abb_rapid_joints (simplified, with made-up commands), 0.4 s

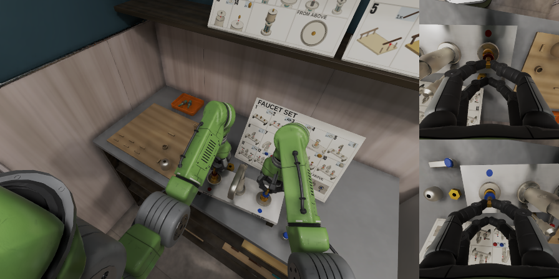R joints -18 -7 72 44 54 -140 -13, 508 -57 953, 0 0 -100, 9 100 0, 2, tips 18 -8 147, 18 10 147, -18 4 145, -18 -6 145. L joints -6 -6 70 45 124 142 35, 529 150 953, 0 1 -100, 11 99 1, 2, tips 18 7 146, 18 -11 146, -18 -6 145, -18 4 145. Torso joints 758. Base. Head 20 49. Camera 107 27 1602, 62 22 -75, 34 -94 0
T_ROB_R: MoveAbsJ [-18.2,-6.8,71.9,44.0,54.2,-140.1,-12.7], v10, fine, tool0;
T_ROB_R: g_MoveTo 1.8;
T_ROB_R: Set_thumb [18.0,-7.9,147.4];
T_ROB_R: Set_index [18.4,9.9,146.9];
T_ROB_R: Set_middle [-18.4,4.3,145.4];
T_ROB_R: Set_ring [-18.4,-5.9,145.4];
T_ROB_L: MoveAbsJ [-6.3,-5.9,70.3,45.2,124.5,141.6,34.6], v10, fine, tool0;
T_ROB_L: g_MoveTo 2.1;
T_ROB_L: Set_thumb [18.3,7.0,145.8];
T_ROB_L: Set_index [18.4,-11.1,145.8];
T_ROB_L: Set_middle [-18.4,-6.1,145.3];
T_ROB_L: Set_ring [-18.4,4.1,145.3];
Set_torso [758.1];
Set_base [0.0,0.0,0.0];
Set_head [19.6,48.8];

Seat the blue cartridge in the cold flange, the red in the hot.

T_ROB_R: MoveAbsJ [-18.1,-6.5,69.4,45.0,52.5,-137.7,-14.5], v40, fine, tool0;
T_ROB_R: g_MoveTo 0.0;
T_ROB_R: Set_thumb [18.0,11.0,137.5];
T_ROB_R: Set_index [17.4,-18.3,131.8];
T_ROB_R: Set_middle [-18.4,-17.6,132.4];
T_ROB_R: Set_ring [-18.4,15.1,133.4];
T_ROB_L: MoveAbsJ [-6.3,-5.5,67.4,46.6,126.2,139.3,36.4], v40, fine, tool0;
T_ROB_L: g_MoveTo 0.0;
T_ROB_L: Set_thumb [18.4,-8.7,137.2];
T_ROB_L: Set_index [18.4,12.8,133.2];
T_ROB_L: Set_middle [-18.4,15.8,133.0];
T_ROB_L: Set_ring [-18.4,-17.5,132.2];
Set_base [0.0,0.1,0.0];
